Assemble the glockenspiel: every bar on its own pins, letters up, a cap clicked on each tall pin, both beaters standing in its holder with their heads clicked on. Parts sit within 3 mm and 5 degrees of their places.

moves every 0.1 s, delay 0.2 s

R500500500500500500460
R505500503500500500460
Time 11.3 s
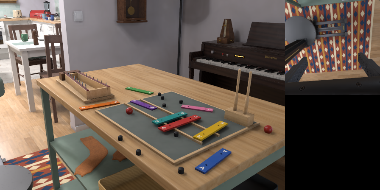C519 R360536465500600499561499421110e314450538

R514500508500500500460
R524500514500500500460
R530500519
R530500519
R524501514
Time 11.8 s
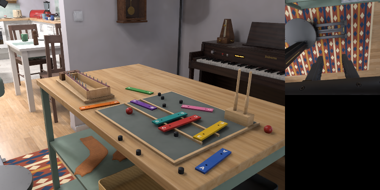C519 R369536471500600499561499421038e316450539

R514501508
R505500503
hold
R500500500
hold
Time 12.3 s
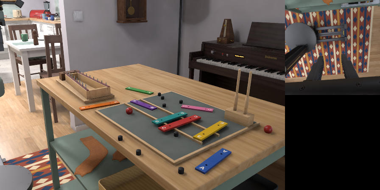C519 R376536476500600499561499421038e318451539

B500497500
B500490500
B500480500
B500470500
B500460500
B500452500
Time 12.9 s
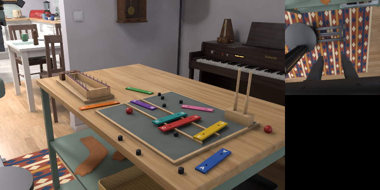C519 R381536469500600499561499421038e323450533

B500446501
B500441501
B500438500
B500435500
B500434500
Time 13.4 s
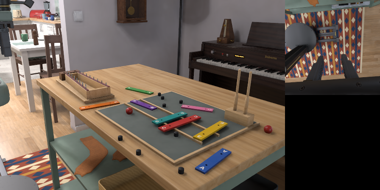C519 R400536445500600499561499421038e341451508

B500435500
B500437500
B500441501
B500446501
B500453500
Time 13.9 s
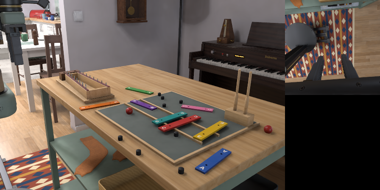C519 R422536416500600499562499421038e363451479

B500461500
B500469500
B500478500
B500488500
hold
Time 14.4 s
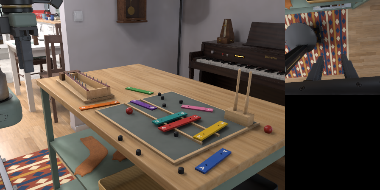C519 R434537400500600499562499421038e375451463

hold
hold
hold
hold
R511505507
R523510515
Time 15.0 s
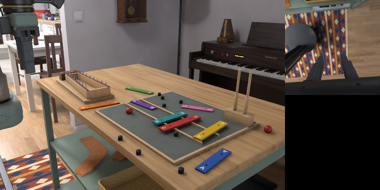C519 R434536399500600499562499421038e376451463

R537516523
R547519528
R552520530
R553520531
R552520532
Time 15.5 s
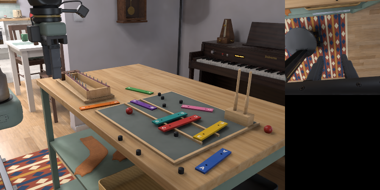C519 R452544410500600499562500421038e387454462

R551520534
R551520535
R552519534
R551518531501499500500
R551518530
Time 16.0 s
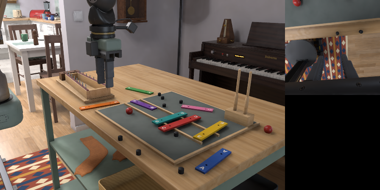C519 R481555429500600499562500421038e407463464

R551519530
R550519531
R548519529
R545517526
R537515521
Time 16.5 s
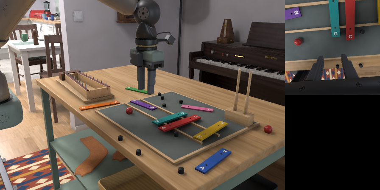C519 R510565447499600500562501422038e429481468

R527512515
R514506507
hold
hold
R500500500
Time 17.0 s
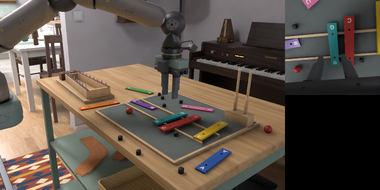C519 R524572456499600500562500422038e438492470

hold
R501506500
R503517500
R504525500
R503527500
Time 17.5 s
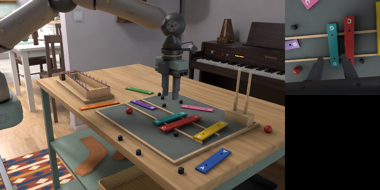C519 R525575456500600500562500422038e439494470

R501519500
R500509501
hold
hold
hold
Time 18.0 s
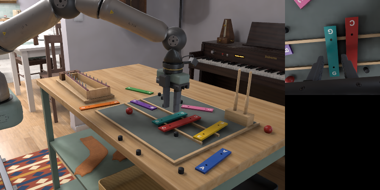C519 R526583456500600500562500422038e441498470

R499508500
R499516501499500501500
R500518501
R501516500
R500512499
R500508500500500500462
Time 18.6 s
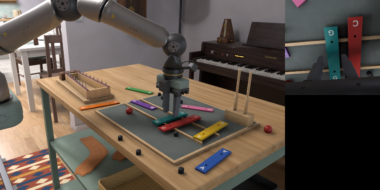C519 R526590456499600499562500422038e442501470

hold
hold
hold
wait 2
R500494500
R499487501
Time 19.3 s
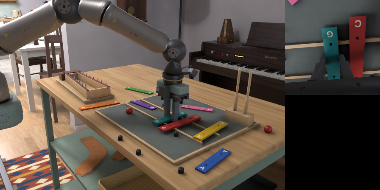C519 R526593456499600499562500422027e443502470

R489481509
R478479520
R469481533
R463486541500501500500
R460489543
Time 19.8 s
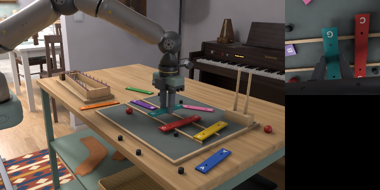C519 R519584462499600499562500422027e435488475

R459491541
R457493541500501500500
R455493542
R453494544500501501500
R453496546
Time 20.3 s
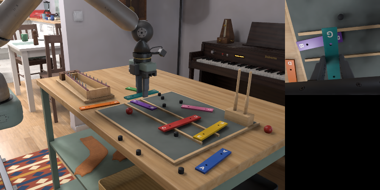C519 R496579486500600499561499421027e417470486

R456495544500501500500
R458494541
R458494540
R456493542500501501500
R456493544
